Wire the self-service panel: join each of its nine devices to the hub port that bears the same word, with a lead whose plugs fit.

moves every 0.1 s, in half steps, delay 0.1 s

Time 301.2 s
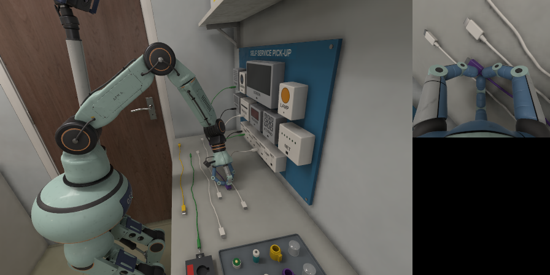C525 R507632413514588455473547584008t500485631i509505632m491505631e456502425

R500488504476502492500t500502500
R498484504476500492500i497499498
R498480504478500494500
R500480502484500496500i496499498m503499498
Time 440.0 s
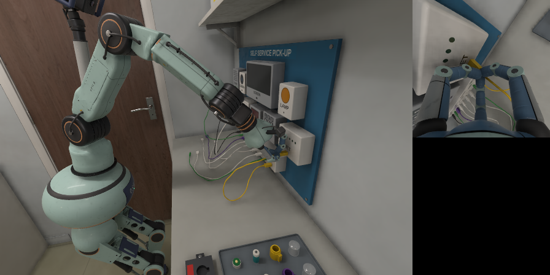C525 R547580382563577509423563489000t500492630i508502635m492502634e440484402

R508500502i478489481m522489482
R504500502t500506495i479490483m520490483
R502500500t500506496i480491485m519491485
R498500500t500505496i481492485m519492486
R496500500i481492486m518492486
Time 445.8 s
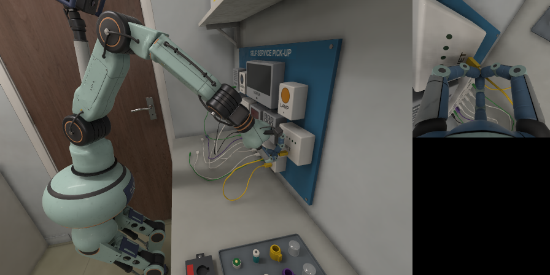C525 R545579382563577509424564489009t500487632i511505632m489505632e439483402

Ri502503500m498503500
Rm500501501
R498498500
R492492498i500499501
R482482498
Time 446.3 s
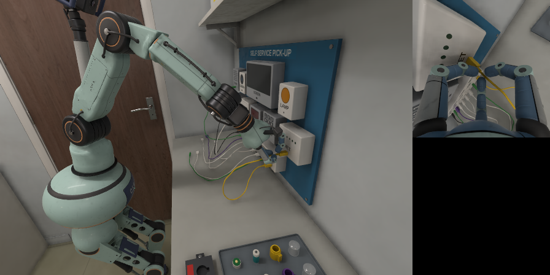C525 R545579382563577509424564489014t500486633i513508632m487508633e438482402

R472474496
R466468494
R458468492
R460472494
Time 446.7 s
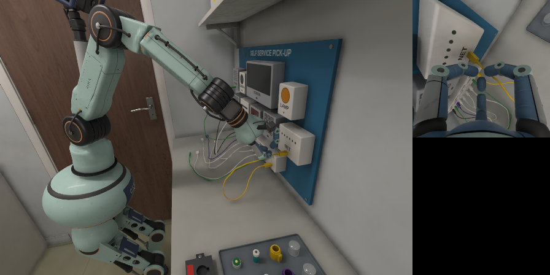C525 R539573380563577509424564489013t500485633i513507633m487508633e431476404

R478484498
hold
hold
R500500500
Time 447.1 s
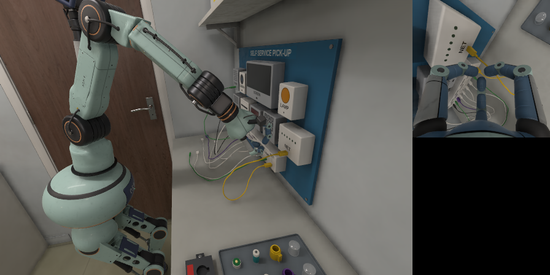C525 R534570380563577509424564489013t500485633i513507633m487508633e428475404

B500502500
B500506500
B500513500
B500521500
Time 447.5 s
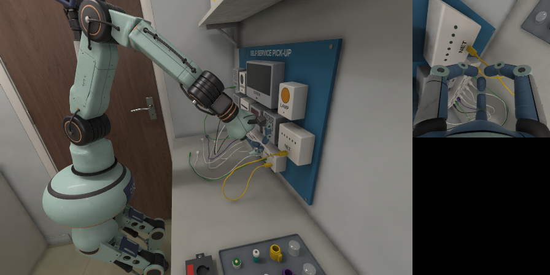C525 R534570381563577509424564489013t500485633i513507633m487508633e428475407

B500527500
B500530500
B500530500
B500528499
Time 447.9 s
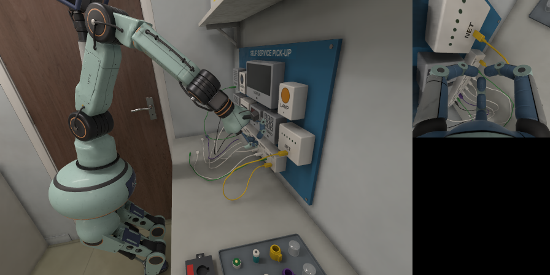C525 R532570394563577509424564489013t500485633i513507633m487508633e426475419

B500525499
B500518500
B500510500
hold
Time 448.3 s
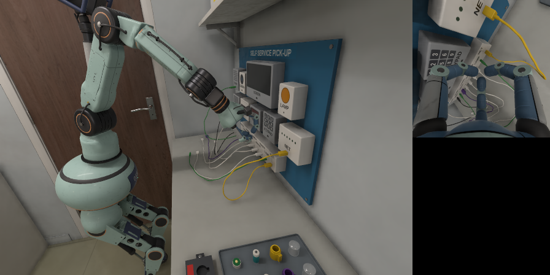C525 R530570404563577509424564489013t500485633i513507633m487508633e424475428

hold
hold
R500500500
hold
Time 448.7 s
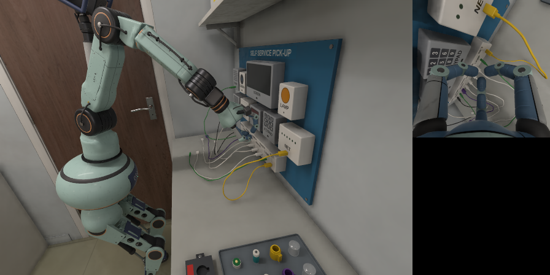C525 R530570403563577509424564489013t500485633i513507633m487508633e424475427

hold
R482496508498498500500t500493500i505504500m494503500
R460492518496494502500
R438492533496490504500
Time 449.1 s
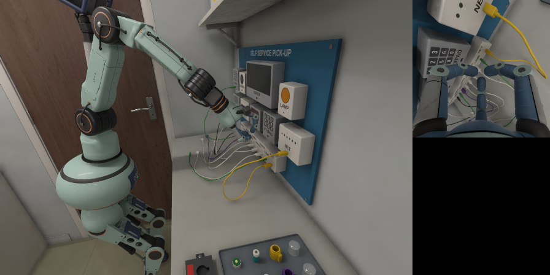C525 R527570404563577509424564488020t500482633i515509633m485509633e421472429

R424500545494488506500
R422510549492484508500
R424518553492480510500
R431528555494478510500
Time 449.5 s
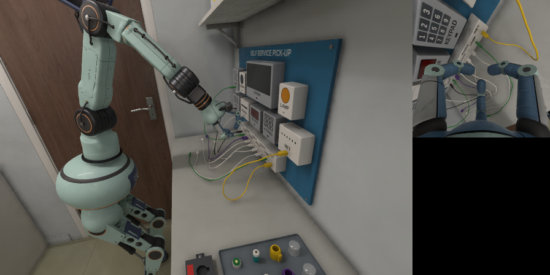C525 R513570412559580511423560478026t500478633i518511633m481511633e412468433

R435534557492474510500
R445536559492470508500
R453538558492468508500
R467538554492468508500
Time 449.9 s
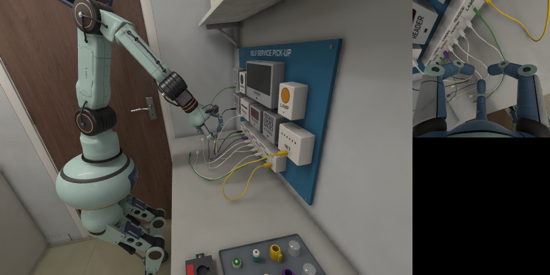C525 R498577424552584516426554460027t500478633i518511633m481511633e406465437

R477542556492466508500
R479546558494466508500
R477548560494466508500
R475548560496468506500
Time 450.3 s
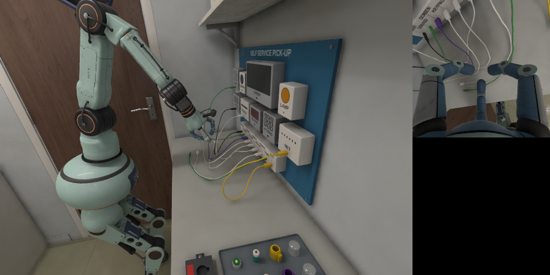C525 R491588439541588523438546437027t500478633i518511633m481511633e411467439

R473550562496466508500
R471550562498466508500
R471550560498466508500
R465550560498466508500
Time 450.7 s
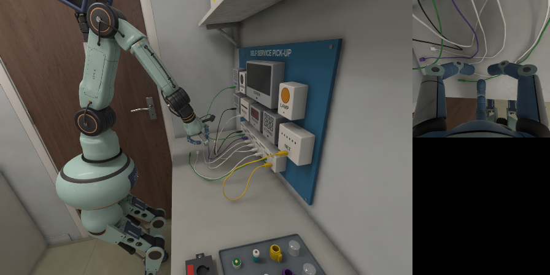C525 R485597451531591529451541423027t500478633i518511633m481511633e416469440

R463548560498468508500
R459552560498466510500
R457554560500466510500
R459554560500468510500
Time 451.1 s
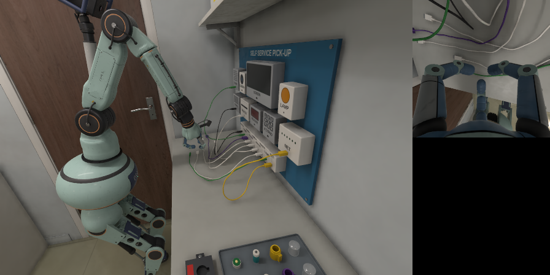C525 R474610466514593533473536411027t500478633i518511633m481511633e427475445

R467554560500468508500
R489556566502468504500
R511556570502472502500
R521544558502480500500
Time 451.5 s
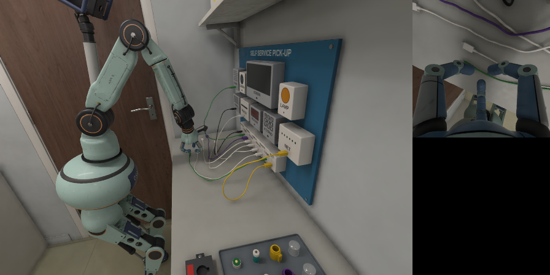C525 R469623480502594535494535407027t500478633i518511633m481511633e438485453

R518528540502486498500
R510514520
hold
hold
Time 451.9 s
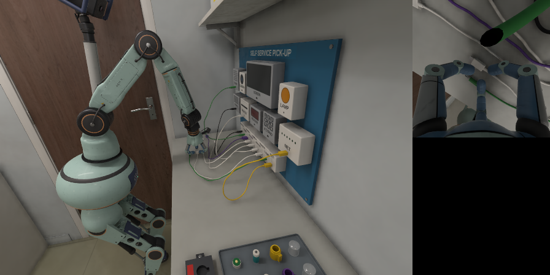C525 R472628488499593535502536407027t500478633i518511633m481511633e441489456

hold
hold
hold
R502498498
hold
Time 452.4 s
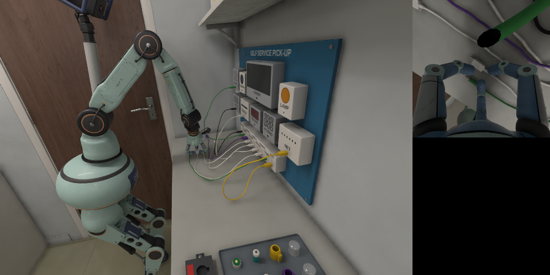C525 R472628487499593536502536407027t500478633i518511633m481511633e441489456

hold
hold
R500508500
R500516498
R500516498
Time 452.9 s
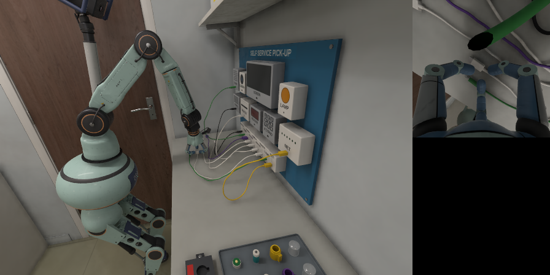C525 R472629487499593536502536407027t500478633i518511633m481511633e442490456

R500512500
R500510502
R500508502
R500504500
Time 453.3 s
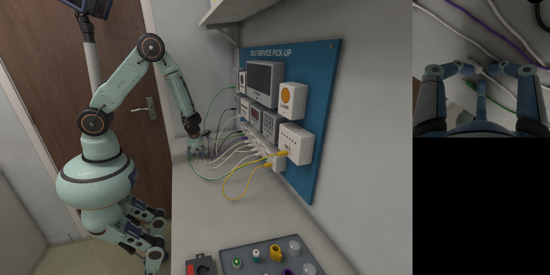C525 R472632487499593536502536407027t500478633i518511633m481511633e444492457

Ri501500500
hold
Ri501500500
hold
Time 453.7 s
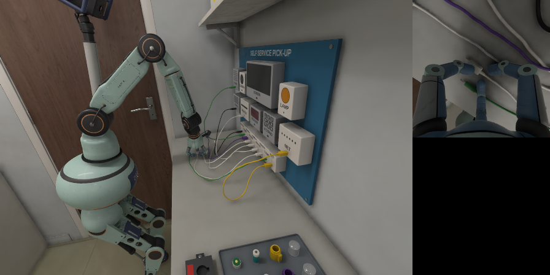C525 R472632487499593536502536407026t500478633i518510633m481511633e444492457

Rt500505500i496498500m505497500
R500504500
R500506502t500505500i496498500m505497500
R498506502t500504500i496498500m505497500
